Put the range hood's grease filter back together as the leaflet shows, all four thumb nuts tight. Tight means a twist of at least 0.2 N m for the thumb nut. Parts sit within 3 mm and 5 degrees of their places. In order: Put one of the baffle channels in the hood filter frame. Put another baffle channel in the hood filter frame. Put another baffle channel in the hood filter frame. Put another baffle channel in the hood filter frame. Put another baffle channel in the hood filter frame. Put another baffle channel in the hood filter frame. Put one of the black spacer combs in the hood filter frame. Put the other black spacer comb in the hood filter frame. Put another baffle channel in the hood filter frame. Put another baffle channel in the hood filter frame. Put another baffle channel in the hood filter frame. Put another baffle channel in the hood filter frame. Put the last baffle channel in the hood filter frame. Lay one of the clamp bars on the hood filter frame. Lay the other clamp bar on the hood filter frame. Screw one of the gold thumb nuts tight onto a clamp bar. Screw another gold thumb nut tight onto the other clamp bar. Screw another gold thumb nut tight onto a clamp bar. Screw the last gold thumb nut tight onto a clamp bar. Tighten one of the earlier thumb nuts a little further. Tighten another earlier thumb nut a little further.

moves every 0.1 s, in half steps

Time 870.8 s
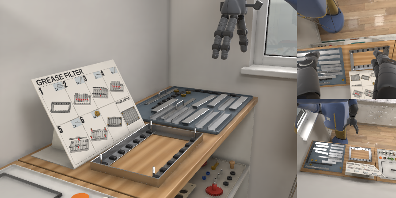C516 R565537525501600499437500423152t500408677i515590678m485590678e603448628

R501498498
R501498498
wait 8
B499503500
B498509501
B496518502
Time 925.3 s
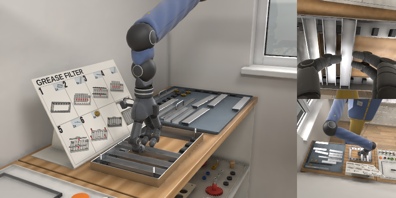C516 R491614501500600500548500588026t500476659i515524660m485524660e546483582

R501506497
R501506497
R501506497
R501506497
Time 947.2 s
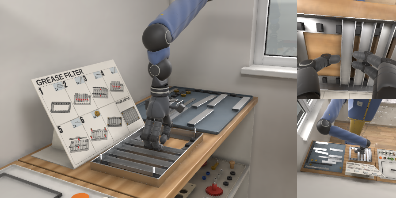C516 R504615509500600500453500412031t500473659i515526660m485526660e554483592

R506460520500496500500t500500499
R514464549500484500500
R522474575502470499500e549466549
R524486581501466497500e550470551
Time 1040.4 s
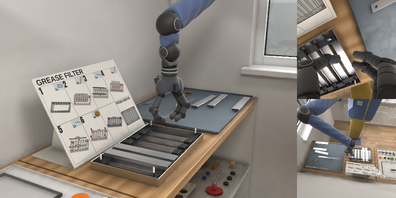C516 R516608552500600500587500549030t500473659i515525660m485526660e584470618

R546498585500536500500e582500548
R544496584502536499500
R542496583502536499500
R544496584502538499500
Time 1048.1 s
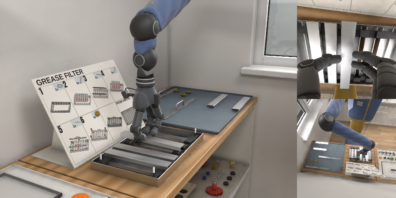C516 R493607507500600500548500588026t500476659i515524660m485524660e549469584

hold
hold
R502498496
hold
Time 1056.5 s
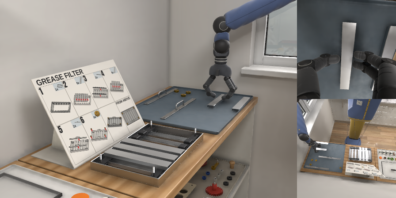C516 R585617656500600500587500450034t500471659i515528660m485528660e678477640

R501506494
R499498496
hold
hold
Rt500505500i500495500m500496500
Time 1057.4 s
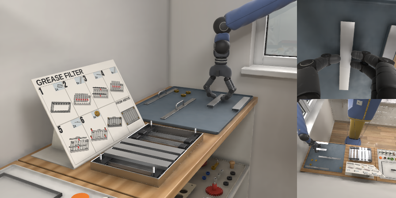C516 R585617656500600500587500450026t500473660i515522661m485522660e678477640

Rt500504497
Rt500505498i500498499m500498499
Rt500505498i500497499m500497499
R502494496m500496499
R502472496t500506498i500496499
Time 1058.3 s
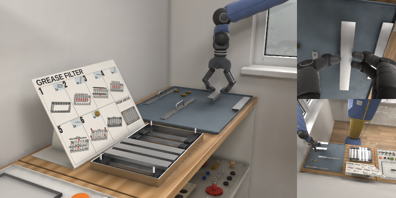C516 R581605650499600500589501455026t500474659i515523660m485523660e680473639

R449472416499476498500
R445486409499472498500
R446494411499472498500
R445496409500470500500e432494503
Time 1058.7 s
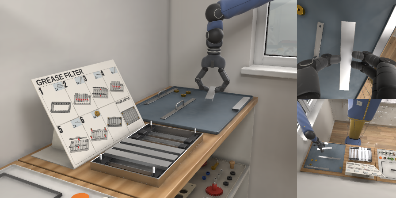C516 R569602632500600500596500473026t500474659i515523660m485523660e668471640

R446496408500468500500e431494502
R447496410500466500500e426498498
R446498408498464501500e427500497
R446494411498464501500e425500494
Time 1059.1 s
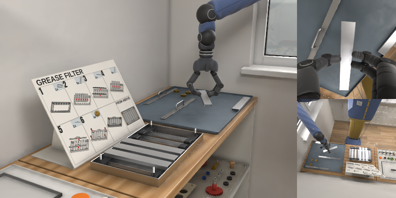C516 R557601612500600501600500499026t500474659i515523660m485523660e651469640

R447496410500464500500e418500491
R449498412500464500500e419500488
R448496414498466501500e422498486
R448496414497466499500e417498482
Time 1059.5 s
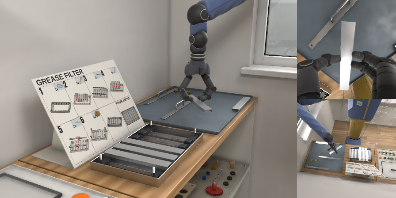C516 R545601593500600500597500526026t500474659i515523660m485523660e631468637

R450496413500464500500
R450498413500464500500
R449496412500464500500
R445496409498464501500e414500467
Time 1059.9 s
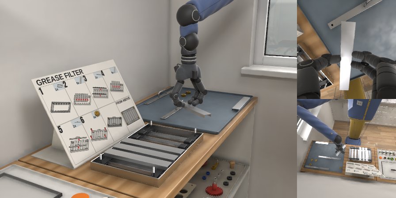C516 R534601574500600501586499552026t500474659i515523660m485523660e611468631

R446496408498466501500e412500461
R447496410500468500500e413500458
R446496408500468500500e412502454
R446498411498468501500e418504452
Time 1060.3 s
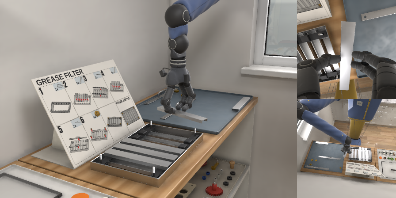C516 R521601555500600501570499572026t500474659i515523660m485523660e590467621

R447498410498470501500e421506450
R446496411498474501500e424504446
R446498411500476500500
R449500412501480502500
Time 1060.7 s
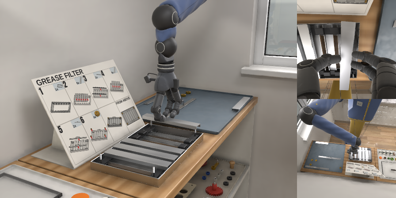C516 R509602535501600500553500585026t500474659i515523660m485523660e572467608

R451502415499486503500
R459510431
R467516445
R482522466500500500500
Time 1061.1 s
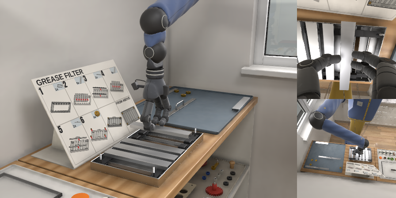C516 R500604520500600500548500588026t500474659i515523660m485523660e559471597

R494522485
R499512496
hold
hold
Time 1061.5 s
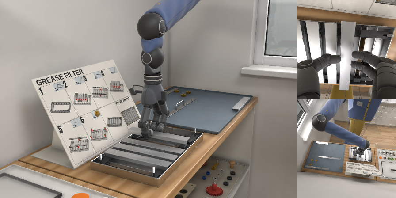C516 R499607518500600500547500588026t500474659i515523660m485523660e557473595

hold
R502500496
R505504497
R504506499
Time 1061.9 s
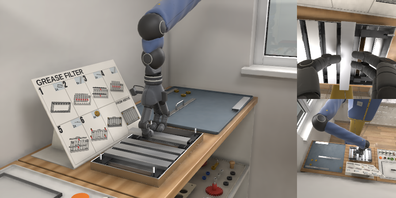C516 R499608518500600500547500588026t500474659i515523660m485523660e557474595

R502508499
R501508497
R501508497
R501508497
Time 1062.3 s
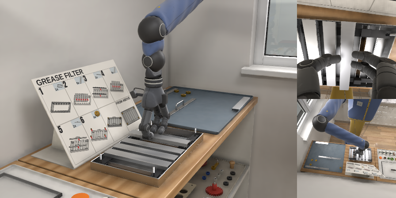C516 R499610518500600500547500588026t500474659i515523660m485523660e557476595

R501508497
R501508497
R502508499
R503508498
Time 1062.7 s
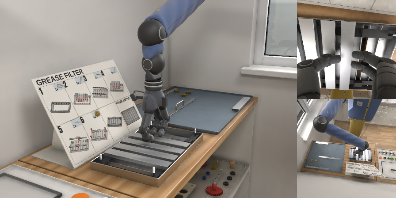C516 R499613518500600500547500588026t500474659i515523660m485523660e557477595

R502506496
R501498497
hold
R501498497
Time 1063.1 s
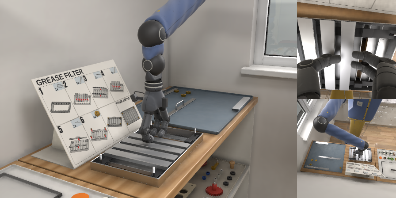C516 R499613518500600500548500588026t500474659i515523660m485523660e557478595

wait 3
Rt500507497i500494498
R501496497t500503499i500497499m500497499
R501494497t500499500i500501500m500501500
R501494497t500498500i500502500m500502500
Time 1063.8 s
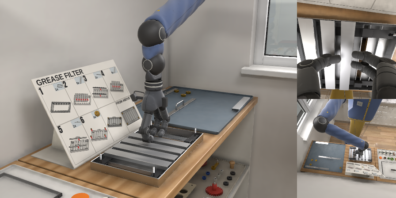C516 R499613518500600500547500588026t500474659i515523660m485523660e557477595

R501492497i500503500m500503500
R504488499
R515480511
R528474527500502500500
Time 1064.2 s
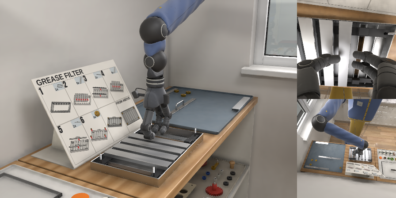C516 R501610521500600500548500588030t500472659i515525660m485525660e559476597

R547478550500510500500
R564488568500516500500
R571494578500522500500t500501500
R571496578500528500500e585498567
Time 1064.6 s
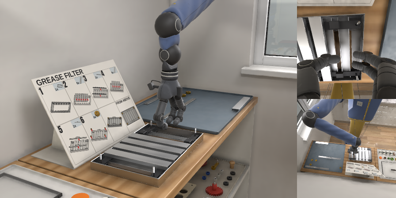C516 R513608534499600500557501582031t500472659i515526660m485526660e573474610

R572498576501532497500e584498561
R571498575501532497500e590502560
R569498576500534500500e595500556
R574500575500536500500
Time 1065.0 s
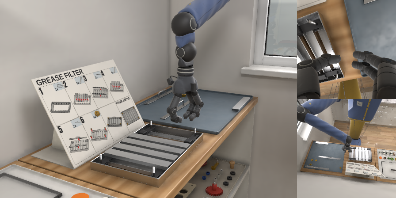C516 R531608553499600500578501563030t500473659i515526660m485526660e593473623

R570494576502536499500
R571500575501536497500
R567498573502536499500
R565498569500536500500e600498533
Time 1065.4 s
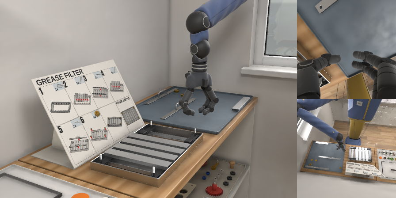C516 R546608570500600500592500539030t500473659i515526660m485526660e616474633

R564498568500538500500e603500529
R567496568502538499500e602504524
R568498570502536499500e604508520
R565496569500536500500e609504517
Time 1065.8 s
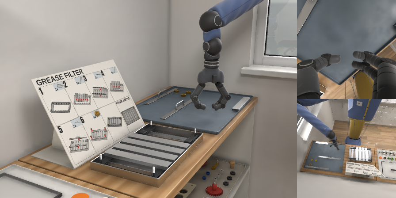C516 R561608586499600500599501511030t500473659i515526660m485526660e639474639

R566498571500536500500e604506510
R567498573502536499500e608502508
R568498574502536499500
R570496576502536499500
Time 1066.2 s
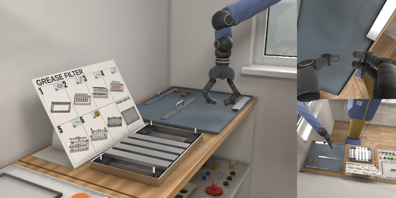C516 R576608603500600500599500483030t500473659i515526660m485526660e663474641

R572498576500536500500
R572496576500534500500
R572498576502530499500e595504486
R570498576502526499500e591502483
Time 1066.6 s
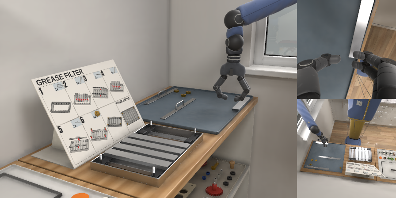C516 R592608621499600500591500459030t500473659i515526660m485526660e686476638

R568496574502522499500e587508481
R567496573502518499500e578510480
R559498561502510499500e561506482
R549498549
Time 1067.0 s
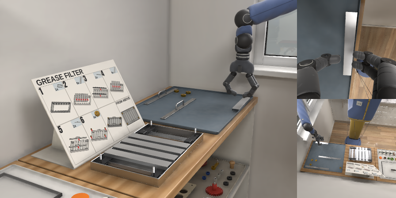C516 R605608635500600500586500450030t500473659i515526660m485526660e703478634

R534496535
R521496524
R510496510
R503496501
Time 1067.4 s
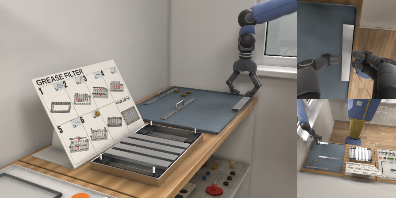C516 R610608641500600500586500450030t500473659i515526660m485526660e709478632

hold
hold
R502512496t500498500i500502500m500502500
R502526496500498500500
R501530497
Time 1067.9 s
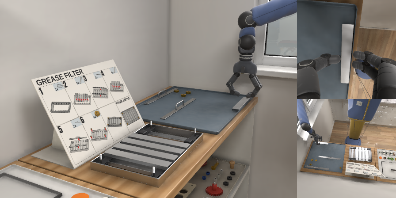C516 R610611641500600500587500450032t500472659i515527660m485527660e708479633

R499528496
R499522496
R502514496
R503506498
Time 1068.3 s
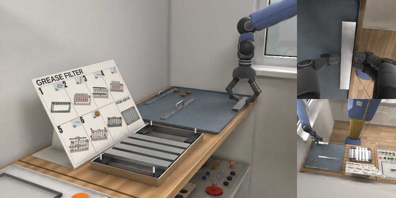C516 R610617641500600500587500451033t500471659i515527660m485527660e706480633

hold
hold
Rt500505500i500496500m500496500
Rt500506500i500489500m500489500
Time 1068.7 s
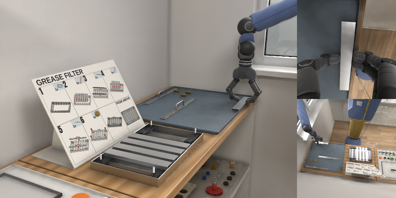C516 R610617641500600500587500451030t500474659i515525660m485527661e706480633

Rm500499500
Rt500499500i500499500m500500499
Rt500502497i500499498m500497497
Rt500505496i500497497m500494497
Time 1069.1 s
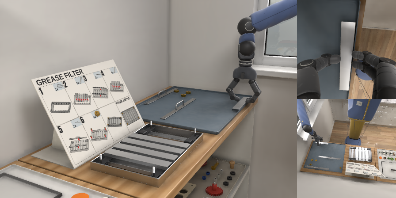C516 R611617641500600500587500450028t500474659i515523660m485527661e706480633

R498494497t500508496i500495498m500492497
R498472497t500507497i500495498
R494446492500498500500i500494497
R478432472500492500500t500507497i500492497m500494498e497482499
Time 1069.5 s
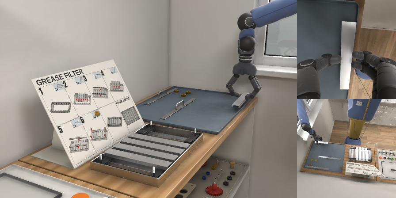C516 R609610640500600500587500451026t500475659i515524660m485524660e708480633

R456434447500484500500e474478508
R438452431500476500500e441480517
R431474424499472498500
R427486422499470498500
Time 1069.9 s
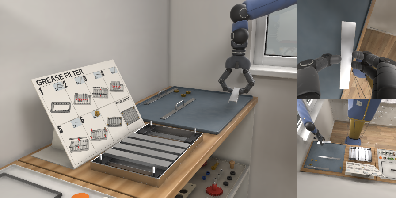C516 R598602627500600500594500466026t500475659i515523661m485523660e697475636

R427494419500468500500
R430496420500466500500e407490516
R428496421498464501500e404486513
R428496421498464501500
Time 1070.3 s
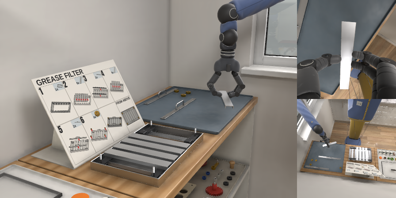C516 R579602608500600500600500494026t500475659i515523661m485523660e675472640

R432496423500464500500
R433496425500464500500
R434496426498464501500e408496498
R434496426498464501500e405494493
